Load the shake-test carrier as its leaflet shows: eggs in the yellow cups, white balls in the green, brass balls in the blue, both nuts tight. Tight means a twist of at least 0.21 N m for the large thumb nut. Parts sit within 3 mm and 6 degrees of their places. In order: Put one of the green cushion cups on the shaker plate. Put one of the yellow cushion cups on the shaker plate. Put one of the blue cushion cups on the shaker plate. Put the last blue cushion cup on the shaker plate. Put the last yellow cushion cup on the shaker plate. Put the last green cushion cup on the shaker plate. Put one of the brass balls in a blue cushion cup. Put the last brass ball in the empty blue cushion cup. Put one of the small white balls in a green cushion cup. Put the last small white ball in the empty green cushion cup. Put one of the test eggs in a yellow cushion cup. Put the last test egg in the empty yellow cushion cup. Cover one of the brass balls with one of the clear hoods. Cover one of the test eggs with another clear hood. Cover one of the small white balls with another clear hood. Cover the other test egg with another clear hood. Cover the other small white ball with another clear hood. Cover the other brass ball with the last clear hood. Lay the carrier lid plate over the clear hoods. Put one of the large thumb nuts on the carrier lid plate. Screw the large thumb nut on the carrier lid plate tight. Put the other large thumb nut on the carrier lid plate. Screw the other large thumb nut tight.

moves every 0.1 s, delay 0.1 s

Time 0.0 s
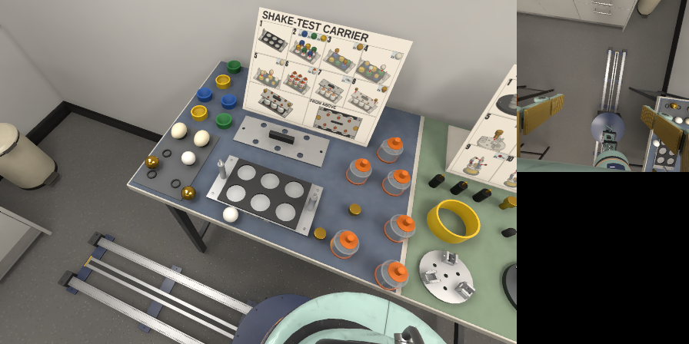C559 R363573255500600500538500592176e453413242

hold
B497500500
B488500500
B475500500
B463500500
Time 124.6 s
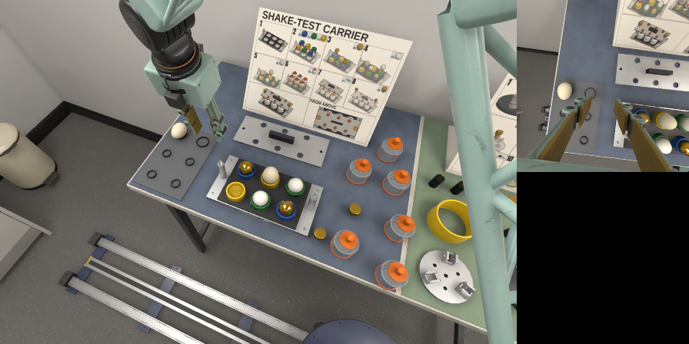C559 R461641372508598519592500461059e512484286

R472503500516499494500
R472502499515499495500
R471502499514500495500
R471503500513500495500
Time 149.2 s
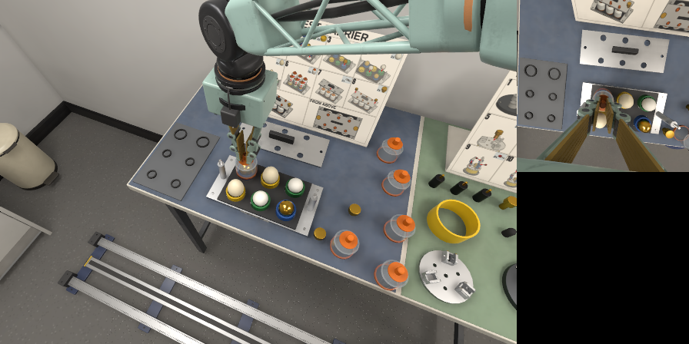C559 R490641352500600500592500462015e565510273

R500504500
R500503500
R500502500
R500501500
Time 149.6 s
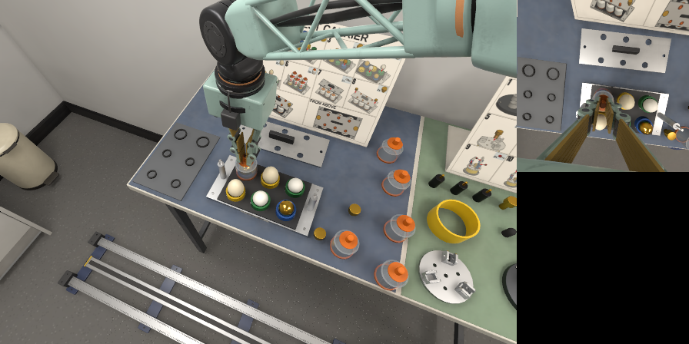C559 R490642352500600500592500462015e565511273

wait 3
R500500499500500500515
hold
R500500500
hold
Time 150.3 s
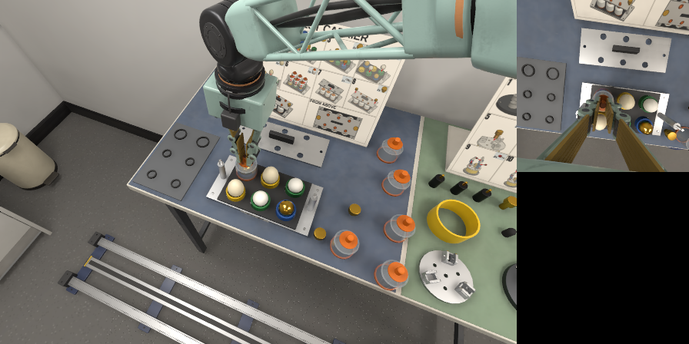C559 R490643352500600500592500462029e565511273

hold
hold
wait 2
R500495500
R500489500
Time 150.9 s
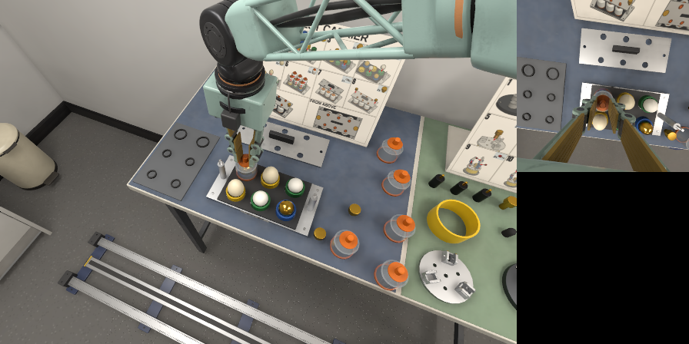C559 R490641352500600500592500462030e565510273

R502482500
R506479501
R517482503
R529488505
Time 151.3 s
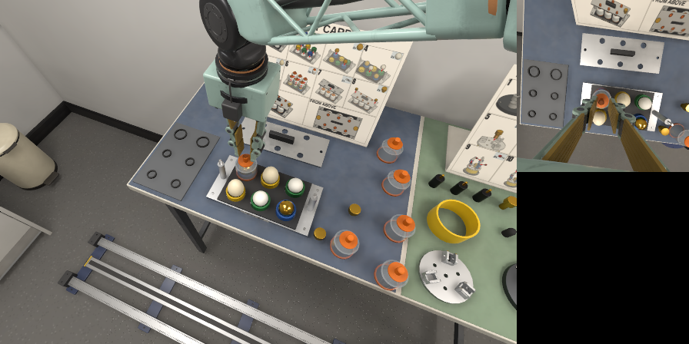C559 R494634352500600500592500462030e569506272

R541495507
R547498509
R549500509
R549500509
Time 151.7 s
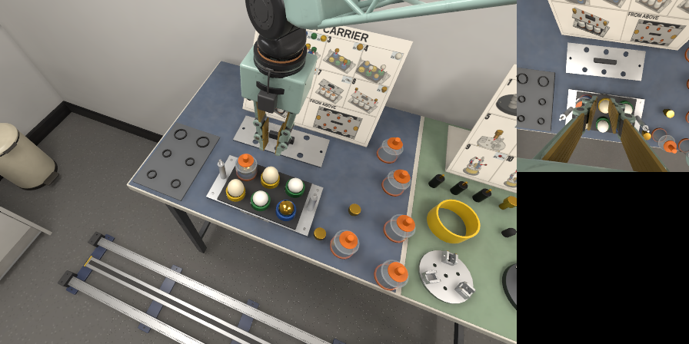C559 R515633356499600500592501462030e580498272

R549500509
R549501509
R549501509
R549500508
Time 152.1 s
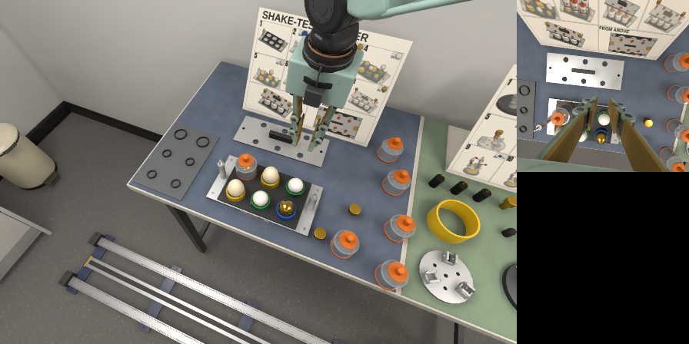C559 R534633359499600500592501462030e592491273

R549500509
R549500509
R549502509
R549502509
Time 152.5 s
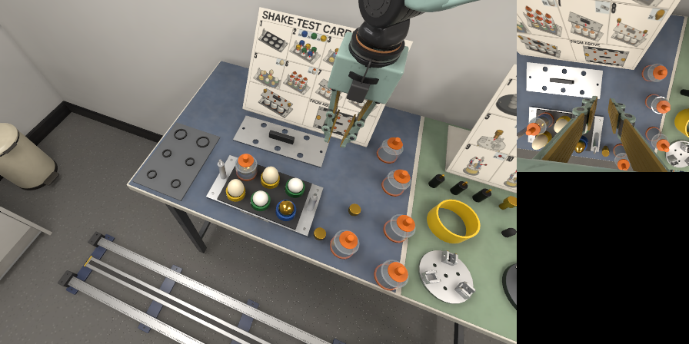C559 R555634363498600500592501462030e603487274

R548500509
R548501509
R548501509
R549501509
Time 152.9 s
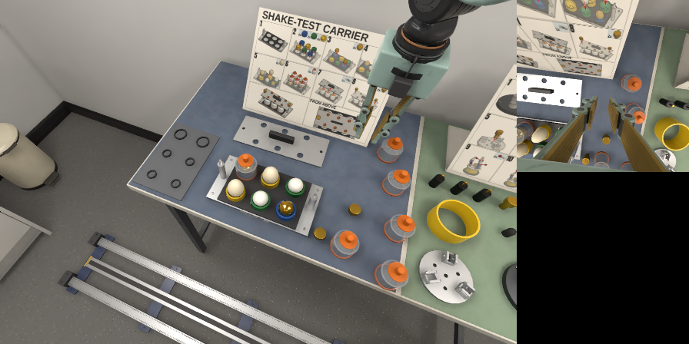C559 R578634367499600500592501462030e614484276

R547501509
R543503507
R532511506
R522520504
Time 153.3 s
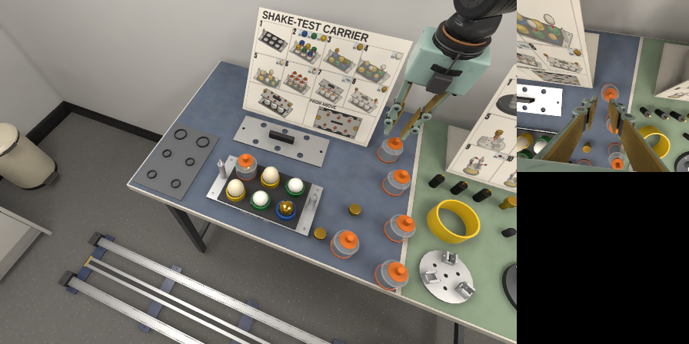C559 R593636369498600500592501462030e623483278

R510525502
R503522500
R500516500
R500512500
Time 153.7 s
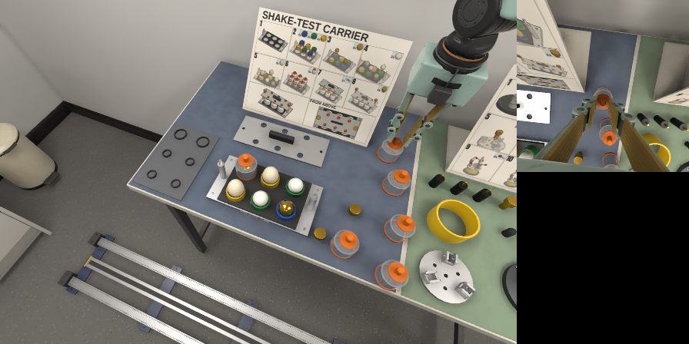C559 R596645370500600499592500462030e623487282

R500506500
hold
hold
R500500500500500500479
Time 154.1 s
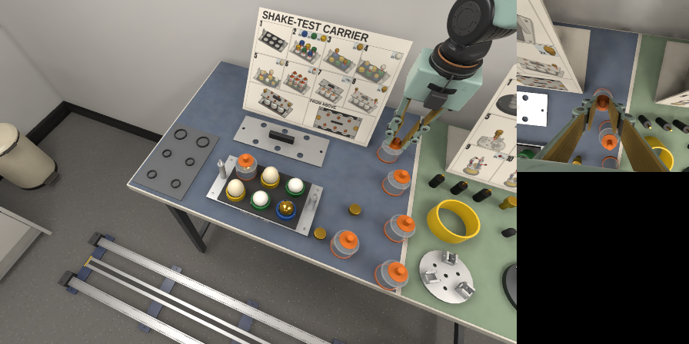C559 R596647370500600500592500462030e623487283

hold
hold
hold
hold
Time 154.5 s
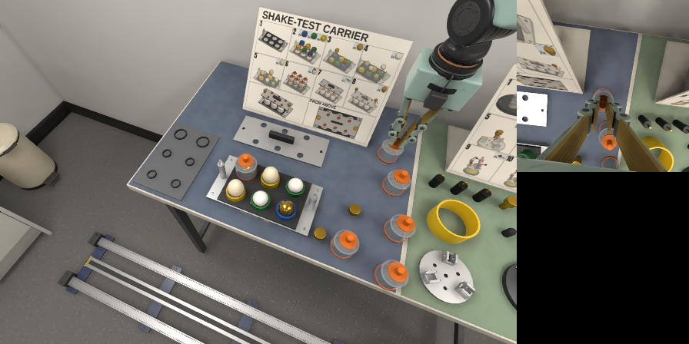C559 R596647370500600500592500462015e623487283

hold
R500500500500500500494
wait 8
R500494500
R499488500
R500481499
R500477500
R500469501
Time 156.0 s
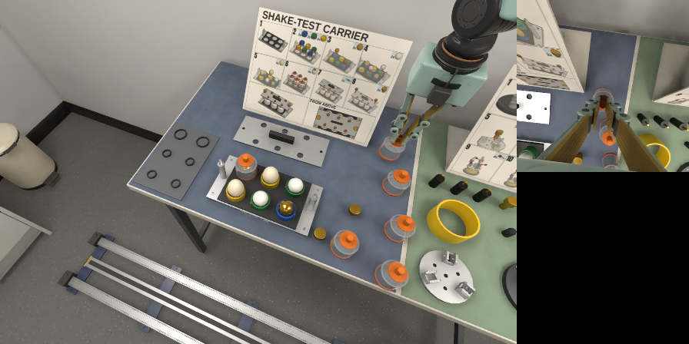C559 R596640370500600500592500462015e624484279

R499464501
R493463497
R483467494
R471478490
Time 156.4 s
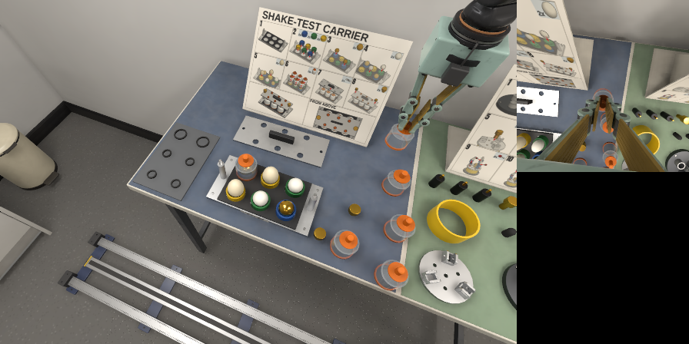C559 R594626369499600500592501462015e624479272

R462492488
R457500486
R457500486
R458500487
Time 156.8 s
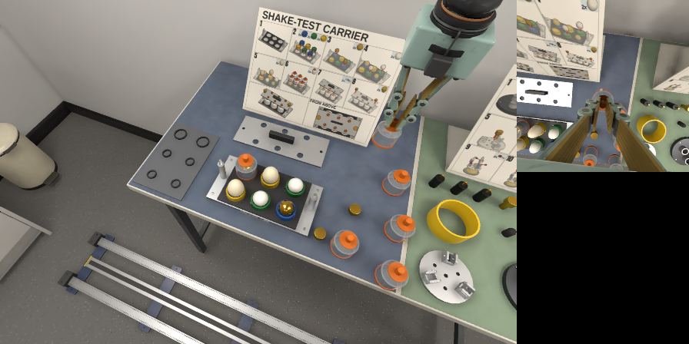C559 R578622364501600500592499461015e615479269

R458500487
R457501486
R457501486
R457501487
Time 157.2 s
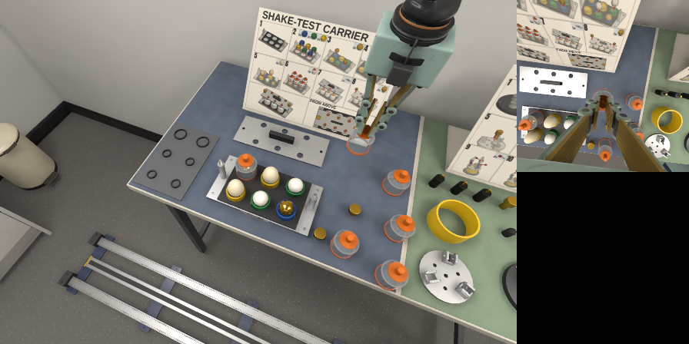C559 R557622358501600500592499462015e606481267

R457500487
R457501488
R457500489
R456501489
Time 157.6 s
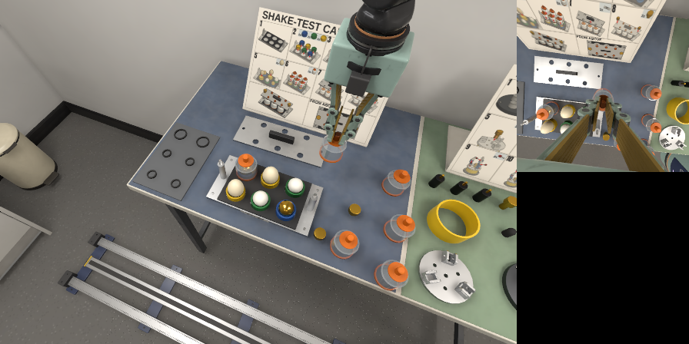C559 R539623353501600500592499462015e596484265

R456500489
R456500489
R457501489
R457503490
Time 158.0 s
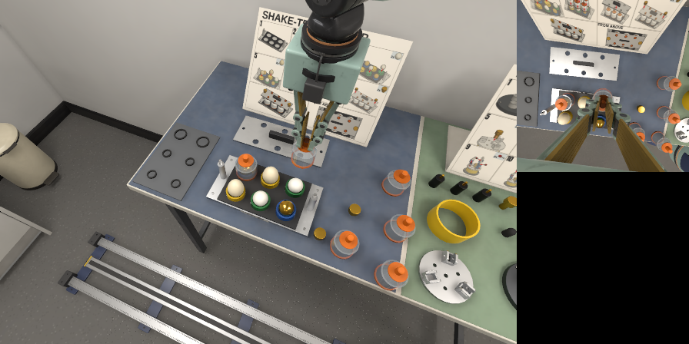C559 R520623348501600500592499462015e586488265

R459507491
R471517493
R484525496
R494527498
